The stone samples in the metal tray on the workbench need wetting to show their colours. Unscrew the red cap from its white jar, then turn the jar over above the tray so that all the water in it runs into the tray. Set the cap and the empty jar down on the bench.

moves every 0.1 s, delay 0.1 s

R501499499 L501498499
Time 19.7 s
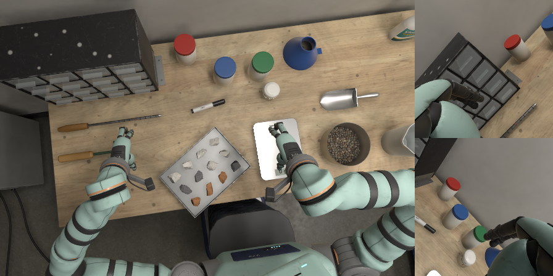C584 R548668262500600500485500599081t513490603i518589604m503589605e625635236 L453683262500600500515500401080t513510603i518411604m503410605e418673184

Lt500501500i500498500
Lt500507497i500492496m500495498
Lt500513493i500486493m500489494
Lt499516490i500482488m500483489
R502498499 Lt499514489i500486489
Lt499509492i500491492m500491493
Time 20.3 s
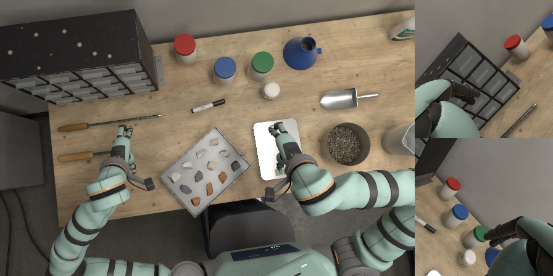C584 R548668262500600500485500599081t513490603i518589604m503589605e625635236 L453683262500600500515500401080t512522597i518399599m503400600e418673184

Li500494493m500494495
Li500497497
Lt501500500i500501501m500500499
L504500501501499499500t501496504i500507505m500506504
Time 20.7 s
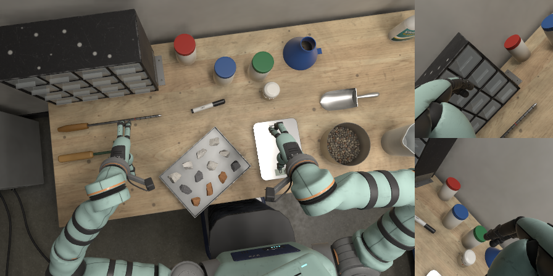C584 R548668262500600500485500599081t513490603i518589604m503589605e625635236 L453683262500600500515500401080t512531590i518389590m503390592e418673184

L507501504502498498500i500507505m500505504
L511504510504496496500t500496503i500506504m500505504
L518508517506493493500m500503503
L523512521507491490500t500498501
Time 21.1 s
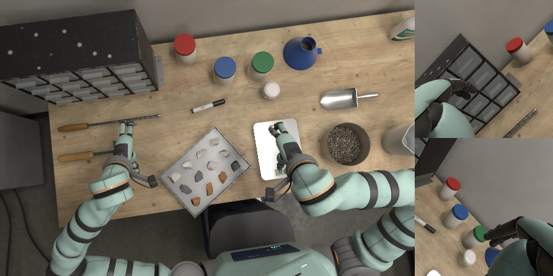C584 R548668262500600500485500599081t513490603i518589604m503589605e625635236 L455685264504600503519502402080t513527593i518396595m503395595e418674186

L525513523508491489500t500498502m500501501
L526514524509490489500t500499500i500502501m500502500
L526514525510489489500t500495503i500505503m500503501
L526514525510490489500t500499500i500501500m500501500
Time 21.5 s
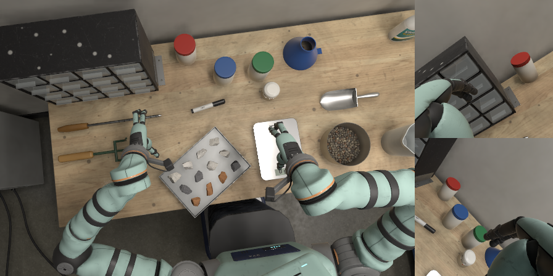C584 R548668262500600500485500599081t513490603i518589604m503589605e625635236 L467692277520596518536510407080t512525595i518399596m503398597e420680197

L526514525509490489500t500496503i500502501m500501501
L526514524509490488500t500492504i500504502m500503501
L526515524510490488500t500491504i500505502
L525515524510489489500t500504498i500496498m500497499
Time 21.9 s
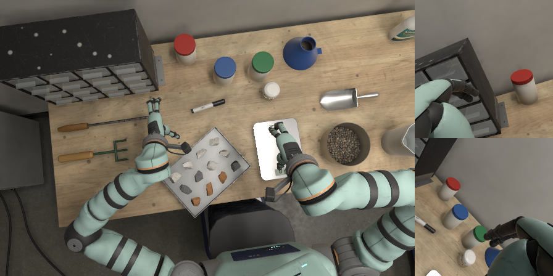C584 R548668262500600500485500599081t513490603i518589604m503589605e625635236 L477697287531590532550514414080t512520598i518402598m503400598e423686205

L523515524509489489500
L516517525509489489500
L509519526509490489500
L503521525510490489500
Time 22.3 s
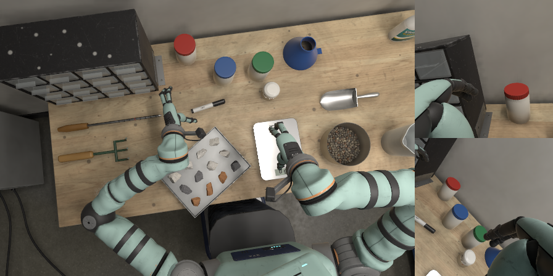C584 R548668262500600500485500599081t513490603i518589604m503589605e625635236 L487706301539577551567514427080t513523596i518398596m503397597e430698217

L498522525510489489500
L496523525509489489500
L496523526509489489500
L497523526509489489500
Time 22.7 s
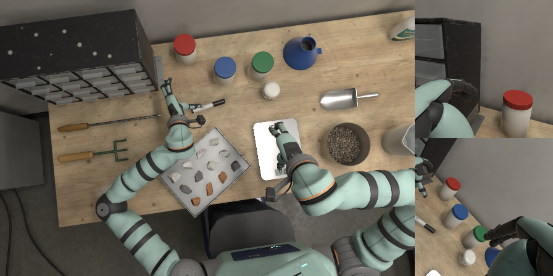C584 R548668262500600500485500599081t513490603i518589604m503589605e626635236 L486715313542562566580510440080t512524596i518398596m503397597e435711220

L497523526510489489500e522536507
L497522524510490490500e527542505
L497521522508491491500e531541504
L498517517506492492500e528531503
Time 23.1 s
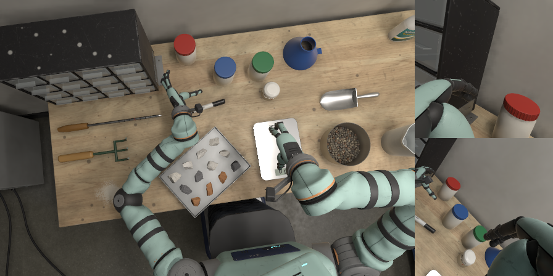C584 R548668262500600500485500599081t513490603i518589604m503589605e625635236 L485725325540546580589503454080t512524596i518398596m503397597e446727222

L498511510505494495500
L498505505503496498500e511510501
hold
hold
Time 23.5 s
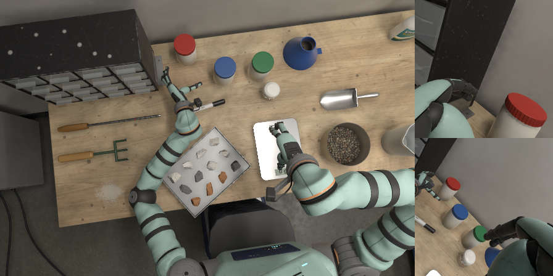C584 R548668262500600500485500599081t513490603i518589604m503589605e625635236 L484729330537539584592500460080t512524596i518398596m503397597e451732223

hold
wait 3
L500496498
hold
hold
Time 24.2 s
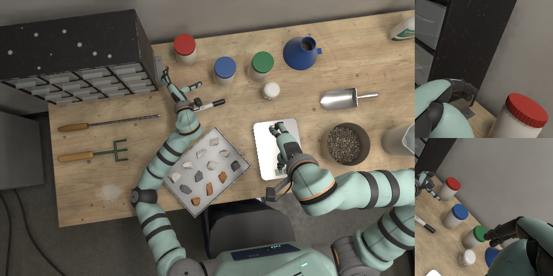C584 R548668262500600500485500599081t513490603i518589604m503589605e626635236 L484729330536539585592500461080t512524596i518398596m503397597e451732223

L501498499
hold
L500499500
L499504508e509504503
L498511519500501500500e519508506
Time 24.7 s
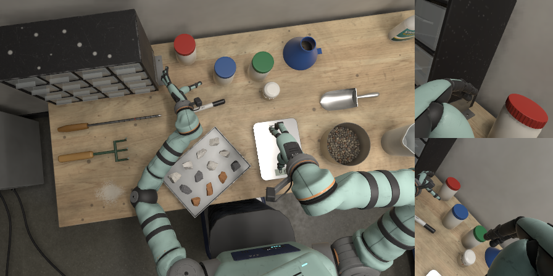C584 R548668262500600500485500599081t513490603i518589604m503589605e626635236 L484730331537539585592500461080t512524596i518398596m503397597e453733223

L497518528e523505510
L496523532500501500500
L498523532
L501519531
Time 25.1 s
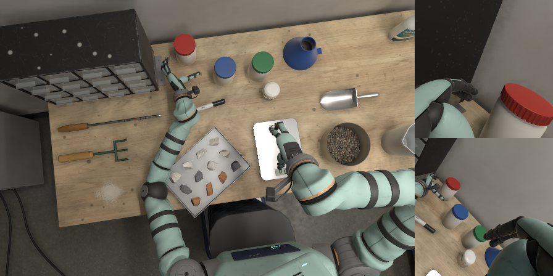C584 R548668262500600500485500599081t513490603i518589604m503589605e625635236 L482740345538539584591499459080t512524596i518398596m503397597e462732229

L506513527
L510508522
L509504517
L507501512
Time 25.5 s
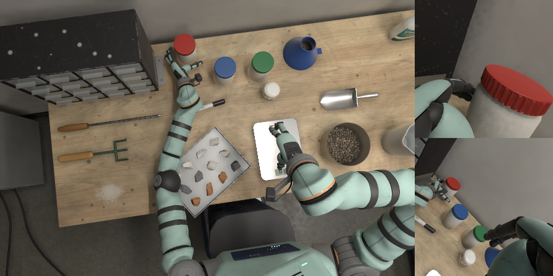C584 R548668262500600500485500599081t513490603i518589604m503589605e625635236 L485745356538539584591500459080t512524596i518398596m503397597e474725237

L504500505
hold
hold
L499497498t500498501i500502501m500503502
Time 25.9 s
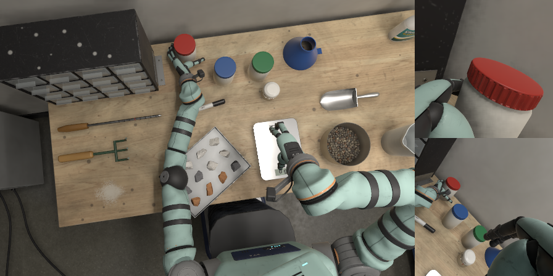C584 R548668262500600500485500599081t513490603i518589604m503589605e626635236 L486745358538539584591500459080t512524596i518398596m503397597e477723239

Lt500495503i500504503m500505504
Lm500505504
Li500504503m500506503
Li500505503m500507503
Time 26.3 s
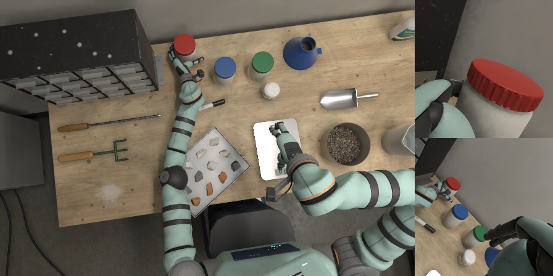C584 R548668262500600500485500599081t513490603i518589604m503589605e626635236 L486745358538539584591500459080t512520598i518402599m503402601e477723239

L500498498t500498501i500505503m500506503
Lt500498501i500505503m500505503
Lt500497501i500505503m500504502
Lt500497502i500506503m500505501
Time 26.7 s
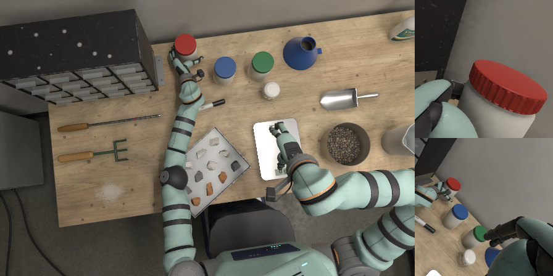C584 R548668262500600500485500599081t513490603i518589604m503589605e626635236 L486745358538539584591500459080t512516600i518407603m503409605e478723239

Lt500497502i500506502m500505500
Lt500496502i500506502m500505500
Lt500494503m500506500
Lt500494502i500506500m500506500
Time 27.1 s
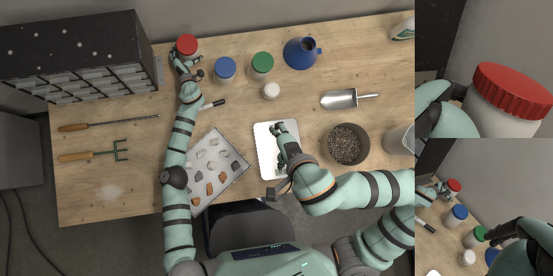C584 R548668262500600500485500599081t513490603i518589604m503589605e626635236 L486745358538539584591500459080t512512603i517414605m504416605e478723239

Lm500506500
Lt501499500i501500500m500501500
Lt501486504i500506502m500506501
Lt501472505i500516502m500511500
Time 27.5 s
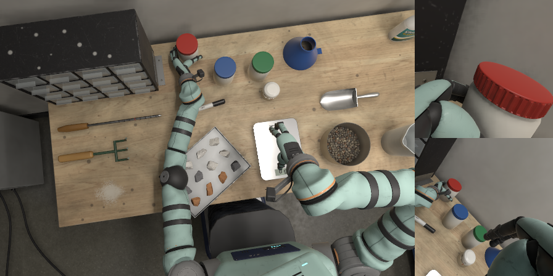C584 R548668262500600500485500599081t513490603i518589604m503589605e626635236 L486745358538539584591500459080t513511603i518416605m504417605e478723239

Lt501462503i499525501m500515499
Li499525501m500516499
Lm500516499
Lt500471501i499525501m500516499
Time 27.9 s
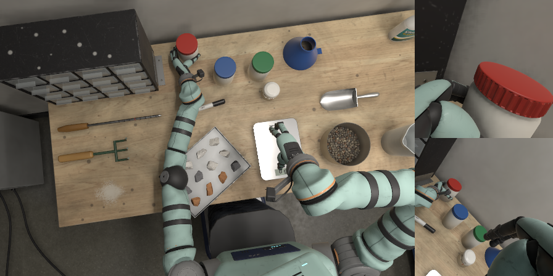C584 R548668262500600500485500599081t513490603i518589604m503589605e626635236 L486745358538539584591500459071t513503605i518418606m504419605e478723239

hold
L501498497
hold
hold
